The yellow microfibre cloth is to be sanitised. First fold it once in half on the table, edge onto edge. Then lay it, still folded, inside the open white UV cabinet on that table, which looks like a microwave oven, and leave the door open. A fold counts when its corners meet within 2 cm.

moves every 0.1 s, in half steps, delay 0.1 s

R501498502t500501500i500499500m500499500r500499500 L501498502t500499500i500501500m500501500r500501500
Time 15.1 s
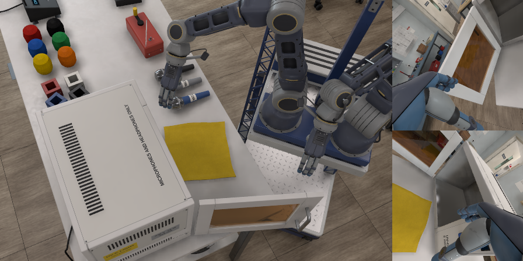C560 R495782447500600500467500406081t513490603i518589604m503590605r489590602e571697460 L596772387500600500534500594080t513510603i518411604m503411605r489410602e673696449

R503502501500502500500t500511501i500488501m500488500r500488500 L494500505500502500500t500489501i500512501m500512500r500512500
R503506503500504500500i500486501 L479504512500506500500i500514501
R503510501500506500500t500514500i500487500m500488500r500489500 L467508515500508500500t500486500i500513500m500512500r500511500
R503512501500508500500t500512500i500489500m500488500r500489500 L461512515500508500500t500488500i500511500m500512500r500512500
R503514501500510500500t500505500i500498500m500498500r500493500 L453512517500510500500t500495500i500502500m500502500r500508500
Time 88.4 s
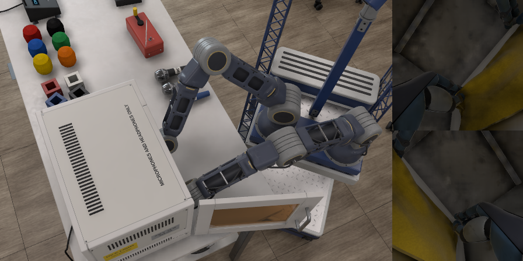C560 R450832392455586478422450462017t515551595i517575608m503586606r490581605e525748460 L470832352455587479579550537002t513454599i517438609m504440609r489448606e583773396

Ri500505499m500504499r500506498 Li500495500m500494500r502491502
Ri500505499r500507498 Li500495500m500493500r501491501
Ri500505499r500506498 Li500494500m500493500r500492500
Ri500506499 Li500494500m500493500r500493500
Ri500506498 Li500494499m500493499r500493500
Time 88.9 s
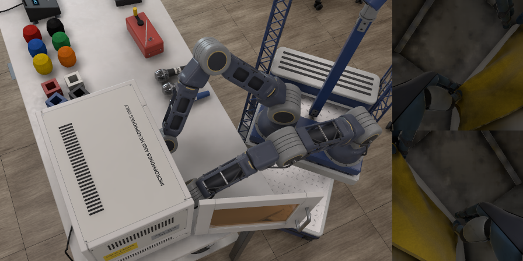C560 R450832392455586478422450462021t515551595i517580607m503590605r490590602e525748460 L470832352455587479579550537005t515447596i517429608m504429609r491435607e583773396

Ri500507498 Li500493499m500494499r500493500
Ri501507498 Li500491498m500494499r500494499
Ri500503499 Li500491498m500493499r500494499
Ri500502499 Li500494499m500493499r499494499
Lm500493499r499493499
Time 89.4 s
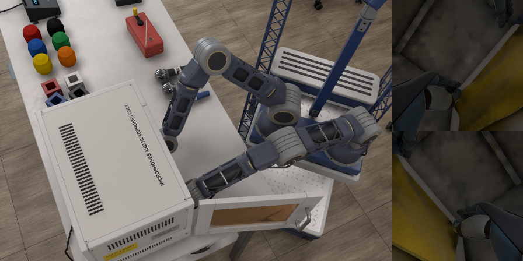C560 R450832392455586478422450462025t515551595i517588605m503590605r490590602e525748460 L470832352455587479579550537014t515446595i517419607m503419607r491425606e583773396

Ri500501500 Li500494498m500493498r499493499
Ri500498501 Li500494498m500494498r500494498
R503492503i500499500 L503492501r500494498
R504488505i500501500 L503488503i500499500r500494498
R508486507 L506486504i501500500m500499500r500493498
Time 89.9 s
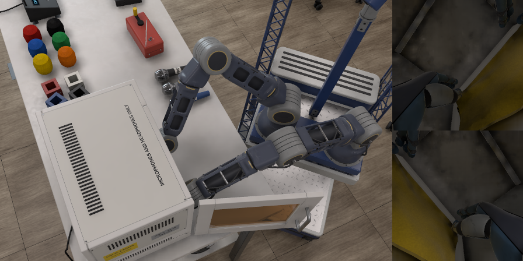C560 R451831392455586478422450462024t515551595i517586605m503590605r490590602e526747461 L470831352455587479579550537022t515446595i517411604m503411605r490415604e583772396

R510486509 L510486507i500499500
R515484509 L514482507
R518482512 L519480509
R526480515 L527476512
R532478517 L532476518
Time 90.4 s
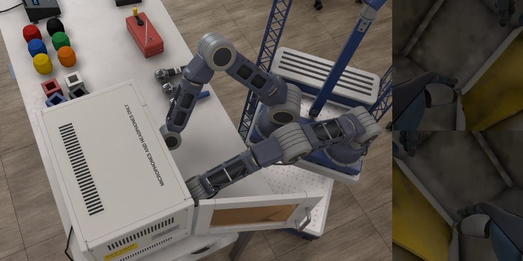C560 R455827394455586478422450462025t515551595i517588605m503590605r490590602e530742462 L474827354455587479579550537022t515446595i517411604m503410605r490410602e586765396

R525484513 L524482514
hold
hold
hold
hold
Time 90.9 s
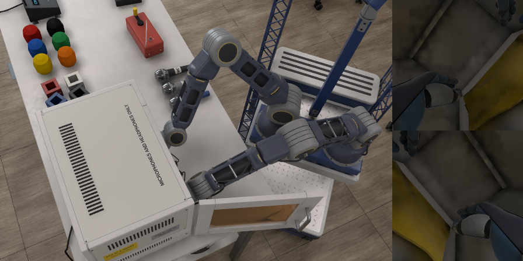C560 R457826396455586478422450462025t515551595i517588605m503590605r490590602e532740463 L477825356455587479579550537022t515446595i517411604m503410605r490410602e588762396

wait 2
R513494505500500496500t499490505i500495502m500486501r500489501 L514494507501500497500t499509504i500506501m500513500r500511501e499486518
R525490511503500492500t499454511i500496501m500494501r500494500 L525490513502500495500t499547511i500507501m500508500r500506500e504472524
R531486515505500491500t501443508i500502499m500503500r500502500 L532486518503500492500t500561508i500498499m500497499r500497499e513464520
R536486517505500491500t499455503 L539488520504500489500t500547504m500491500e518462516
R545484522506500489500t496474496 L550486524507500486500t500529497e525454522
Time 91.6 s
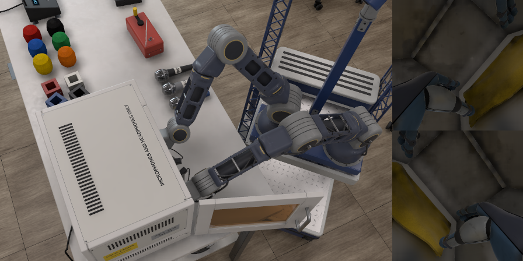C560 R463824398460590481419456461074t515501606i517588604m503588606r490588602e538735463 L483824359460590481581544538071t515498606i517417606m503413605r490411602e591755400

R555482526507500486500t498489497 L558482527508500483500t497513497e529450526
R564480531508500483500 L564480531508500483500t498507498e533446534
R568478533509500481500 L568478533509500481500e535446539
R573476535510500478500t500499500 L572476538508500479500
R579474535510500478500 L574476539510500478500
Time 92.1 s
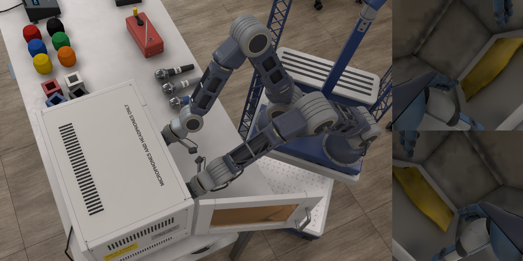C560 R480819406475596488414472458081t513490603i517589604m503590605r490590602e557723462 L500819367475596488587528540080t513511603i517415605m503410605r490410602e600740409

R579476535511500480500 L575472536510500478500
R573480535509500481500 L571472532509498481500e536458545
R557482529508500483500 L554478524507500486500e526470539
R541486523506500489500 L539484520506500489500e518482525
R533486520505500491500 L533488514504500489500
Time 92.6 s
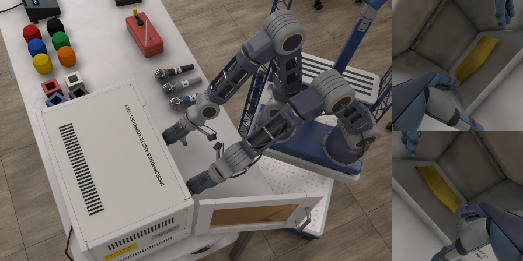C560 R497815414490599495411489456081t513490603i517589604m503590605r490590602e577716458 L516814375490599496590511542080t513511603i517415605m503410605r490410602e608731419

R529488522505500491500 L529490516503500492500
R525492517504500494500 L524492514502500495500
R520494511502500495500e525496487 L519494509502500495500
R519494509e527496473 L517494510502500495500
R519494509503500497500e531496462 L517492510502500495500
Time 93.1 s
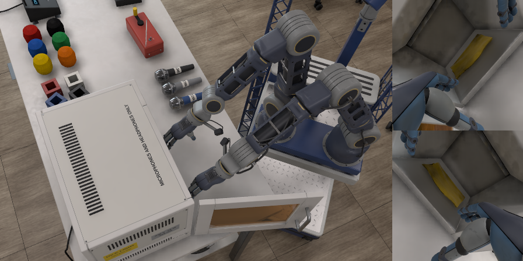C560 R503813418496600498410495456081t513490603i517589604m503590605r490590602e585715455 L522812378496600498590505542080t513511603i517414605m503410605r490410602e612728422

R520492511503500497500e536498453 L520492511
R523490512502498495500e542502451 L523494512502500495500
R524488514501500493500e539504456 L525492513504500494500
R517490510e527502473 L517494510502500495500
Re509500491 L509496505
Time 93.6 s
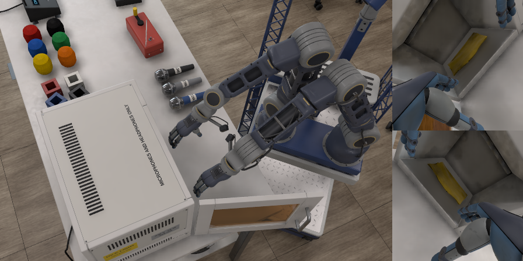C560 R508811420500600500410500456081t513490603i517589604m503590605r490590602e594715445 L528811380500600500591500542080t513511603i517414605m503410605r490410602e615726424

hold
hold
hold
hold
hold
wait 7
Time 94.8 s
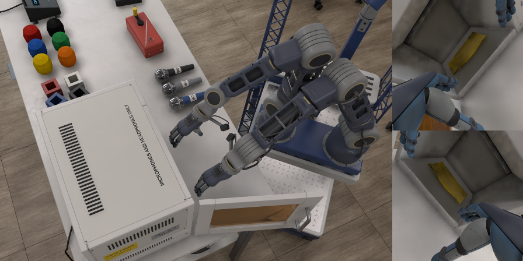C560 R508811420500600500410500456081t513490603i517589604m503590605r490590602e594715445 L528811380501600500591500542080t513511603i517413605m503410605r490410602e615726424

hold
hold
hold
hold
hold
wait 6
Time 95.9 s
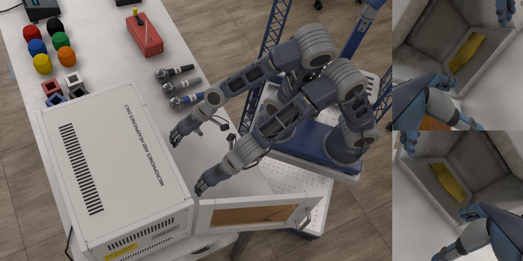C560 R508811420500600500410500456081t513490603i517589604m503590605r490590602e594715445 L528811380501600500591500542080t513511603i517413605m503410605r490410602e615726424

hold
hold
hold
hold
hold
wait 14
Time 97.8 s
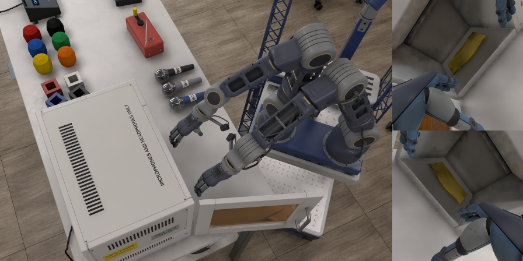C560 R508811420500600500410500456081t513490603i517589604m503590605r490590602e594715445 L528811380501600500591500542080t513511603i517412605m503410605r490410602e615726424

hold
hold
hold
hold
hold
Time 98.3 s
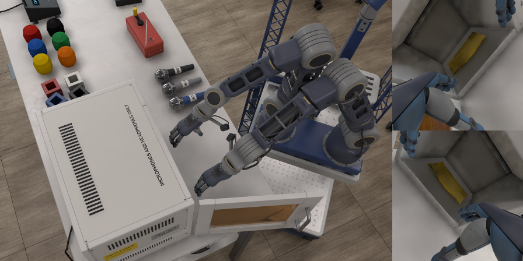C560 R508811420500600500410500456081t513490603i517589604m503590605r490590602e594715445 L528811380501600500591500542080t513511603i517412605m503410605r490410602e615726424

done
